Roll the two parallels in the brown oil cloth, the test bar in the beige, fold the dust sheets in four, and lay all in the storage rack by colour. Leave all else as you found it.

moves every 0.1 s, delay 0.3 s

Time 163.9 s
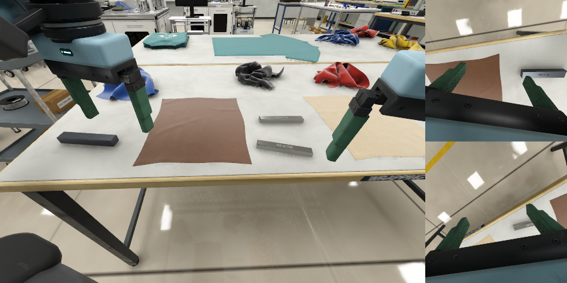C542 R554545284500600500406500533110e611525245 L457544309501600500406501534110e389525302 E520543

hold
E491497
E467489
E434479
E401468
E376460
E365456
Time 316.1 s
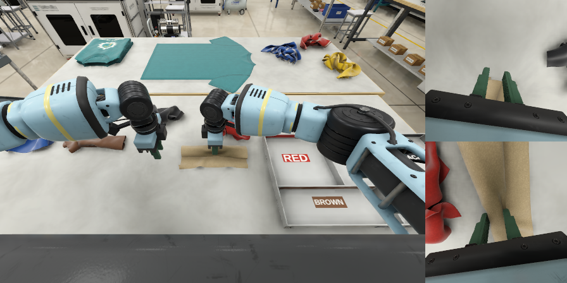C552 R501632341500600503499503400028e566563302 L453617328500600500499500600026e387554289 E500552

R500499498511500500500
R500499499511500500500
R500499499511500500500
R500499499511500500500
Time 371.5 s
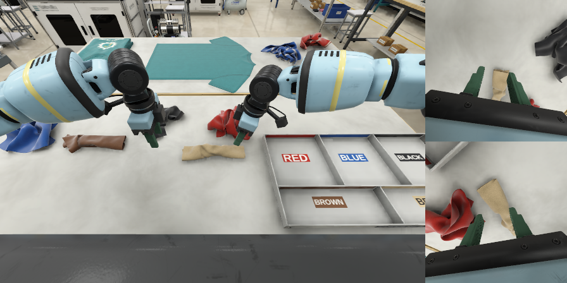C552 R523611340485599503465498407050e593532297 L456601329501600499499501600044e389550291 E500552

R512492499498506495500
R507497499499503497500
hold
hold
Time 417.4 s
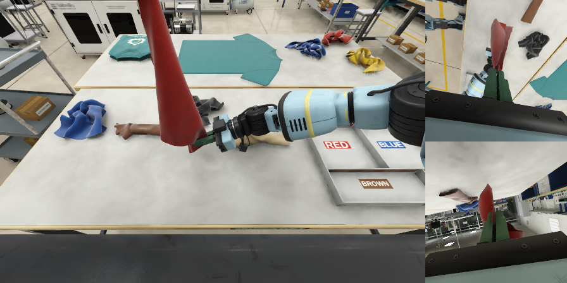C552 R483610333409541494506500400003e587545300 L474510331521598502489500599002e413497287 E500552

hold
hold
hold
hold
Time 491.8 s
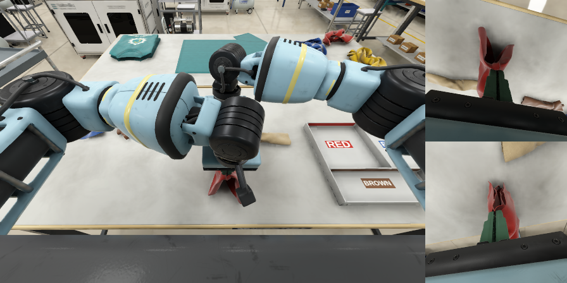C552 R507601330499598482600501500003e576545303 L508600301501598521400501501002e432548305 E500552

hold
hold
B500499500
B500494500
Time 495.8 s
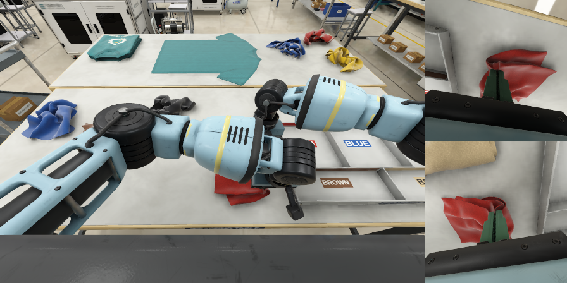C552 R538624329499598482600501500003e600556293 L538623301501598521400500501002e463562298 E500552

R507510498 L506511499
R503505499 L503505500
L501501500
hold
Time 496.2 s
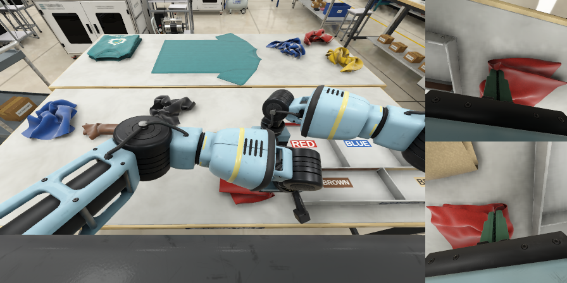C552 R544631329499598482600501500003e602559291 L544631301501598521400500501002e467566295 E500552

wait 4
L499500500
hold
hold
hold
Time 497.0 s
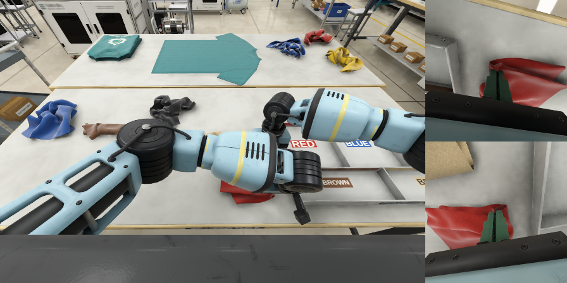C552 R544632329499598482600501500003e603559291 L544631301501598521400501501002e468566295 E500552

R501501500500498500500 L504501500499499498500
R503501500500497500500 L508501499498497495500
R506501499500495501500 L513501499497495491500e497504500
R508500498500494501500 L516501499496493488500e495506500
R507501498500494501500 L514501499497494489500
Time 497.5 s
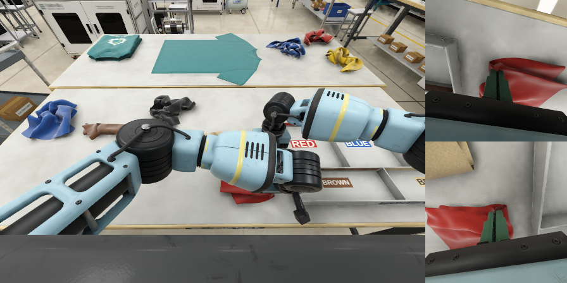C552 R545632329500598482600501501003e603559291 L545632300503598520400503500002e468567295 E500552

R506501499500496500500 L509501499498496492500
R503501500500498500500 L505501500
R501500500
L500500499
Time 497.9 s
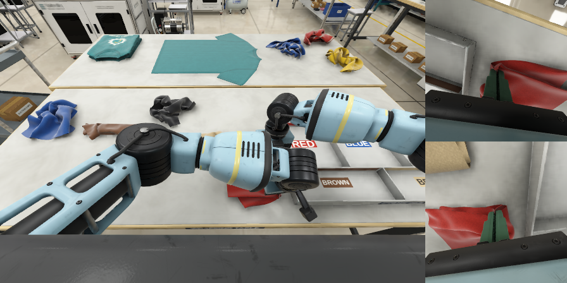C552 R548632329500598483600502509003e605559290 L551632300516597517402517491002e466569295 E500552

hold
hold
hold
R500500500500500500514 L500500500500500500514
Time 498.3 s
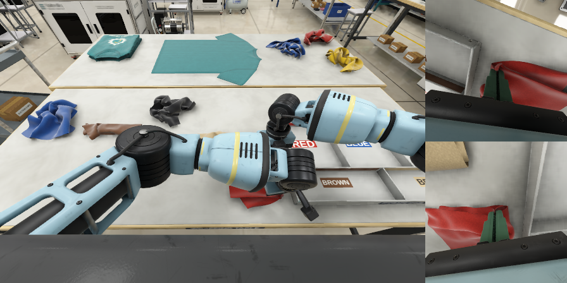C552 R548632328500598483599502511003e605559290 L552632300518597516402519490002e466570294 E500552

R500500500500500500504 L500500500500500500504
R500500500500500500507
hold
L500500500500500500508
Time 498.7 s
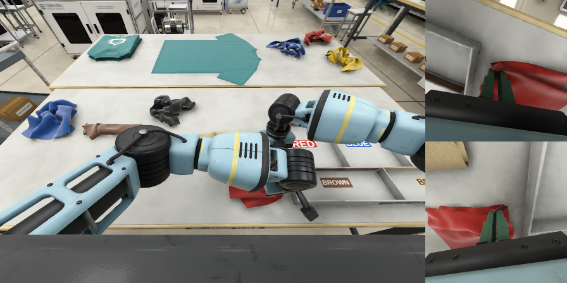C552 R548632328500598483599502510014e605559290 L551632300518597516402519490011e466570294 E500552

hold
hold
hold
R500497501 L500498500
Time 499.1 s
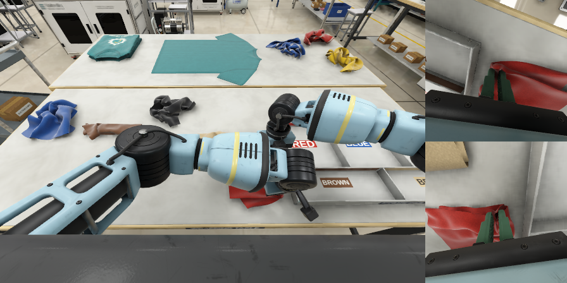C552 R548632328500598483599502510011e605559290 L551632300518597516402519490011e466570294 E500552

R500484504 L499486498
R500470507 L496472497
R501463506501504501500 L491465498500501501500
R502464503501508501500e508481498 L484466499500503502500e487480511
R506470501502512502500 L477471503501505503500e481480512
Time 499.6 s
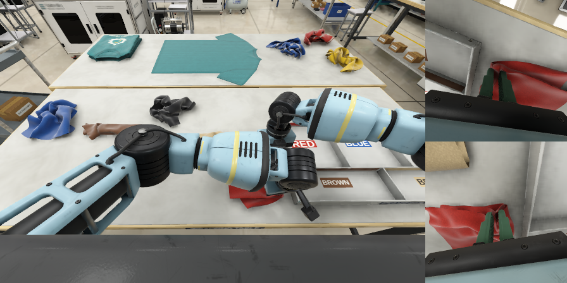C552 R548628330500598483599502510011e606556290 L551628299518597516402519490011e464567296 E500552

R510477500503516503500 L471477507501507504500e477483511
R514482499503518503500 L465481510501508504500
R516484498503519503500 L460483511501508505500
R516485498503519504500 L455485512501508505500
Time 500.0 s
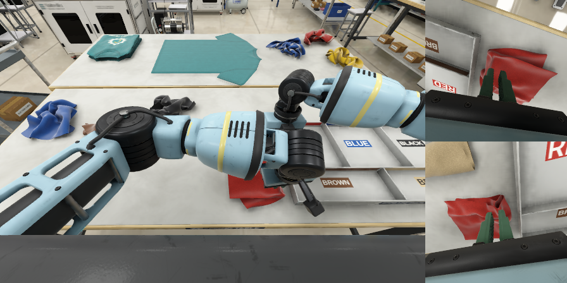C552 R550613331495599486600504496011e611549287 L543614300516597517401516496011e457559300 E500552

R517486498503518504500 L453486513501508505500
R517488498503518503500 L453488514501507505500e459487504
R517489497502518503509 L456489515501508504505e461486501
R516490495498517504500 L459490516501509503500
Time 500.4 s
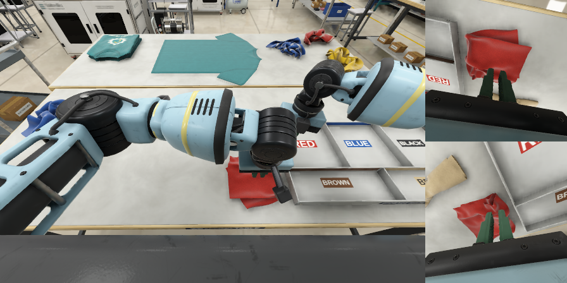C552 R557606330487599493594510469011e621547279 L525607305511598517401510508011e440554304 E500552

R515490494494516505518 L461489517501510502505
R514491493491516505500 L463490516501510502500
R514490492490515506508 L464489516501510501504
R514490490489515506500 L465490515501511501500
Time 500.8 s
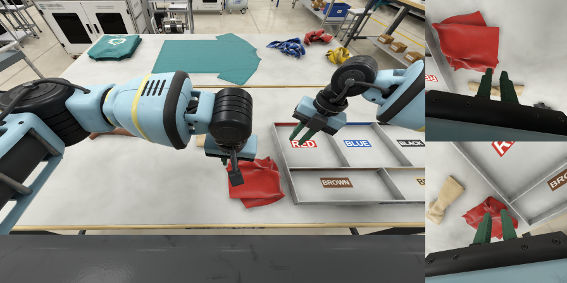C552 R564602328480598498582515445027e627546272 L506602312509598518402505521019e422550304 E500552

R513491489489515506509 L466491515501511501505
R513492489490515506500 L467493517500511501500e470493489
R512492489490515506509 L468494519500511501504e472493489
R511492490490515506500 L468495519501510501500
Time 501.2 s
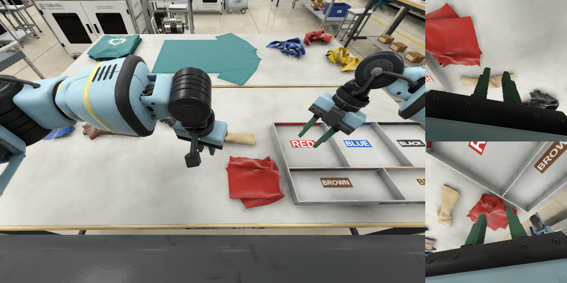C552 R570597324470595489566512426045e631546266 L491597318510598518407503537028e407547300 E500552

R510493491490514505504 L468496517501510501500
R509495493492511504500 L474496514501508501500
R507498495495507503500 L483499510501505501500
R504500497498504502500 L493500505500503500500
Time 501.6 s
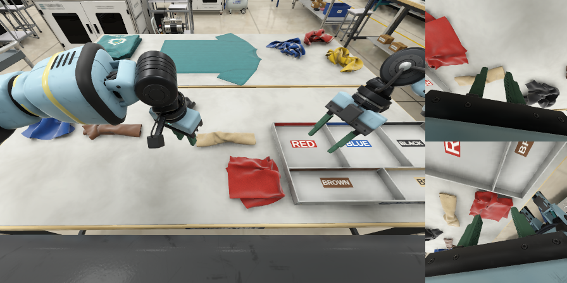C552 R575594319458589483546505411060e634545260 L476595326512598517414502551032e395545295 E500552

L498500502500501500504
L500500500
hold
L500500500500500500497
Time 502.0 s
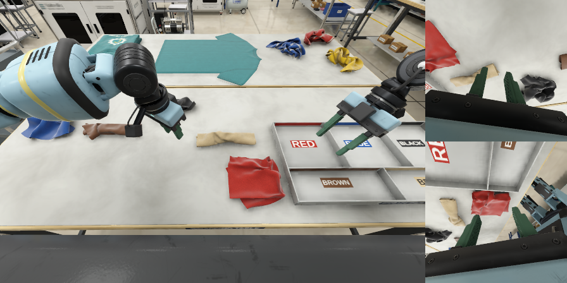C552 R578593318453587482537501407060e636546257 L470594330513598516418501558032e392545293 E500552

L500500500
hold
hold
B501502500
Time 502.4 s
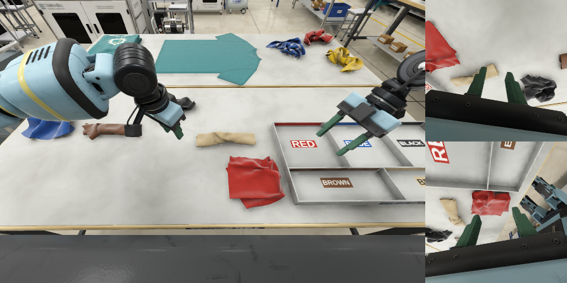C552 R578593318453587482537501407060e636546257 L470594330513598517418501558033e392545293 E500552

B503506500
B507511500
B511516500
B514522500
R499500501 B516527499
